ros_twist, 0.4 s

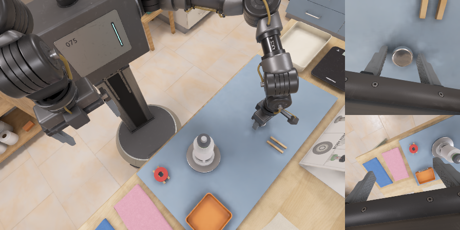R 440 -123 428, 0 0 -100, 0 100 0, 110. L 598 386 30, 0 0 -100, 0 -100 0, 56. Base. Camera 737 -41 840, -44 17 -88, 57 81 -12

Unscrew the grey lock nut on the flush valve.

right_twist: {linear: {x: 0.000, y: 0.000, z: 0.000}, angular: {x: 0.00, y: 0.00, z: 0.00}}
right_gripper: {position: 0.110}
left_twist: {linear: {x: -0.003, y: -0.002, z: 0.141}, angular: {x: 0.00, y: 0.00, z: 0.00}}
left_gripper: {position: 0.060}
cmd_vel: {linear: {x: 0.000, y: 0.000}, angular: {z: 0.000}}
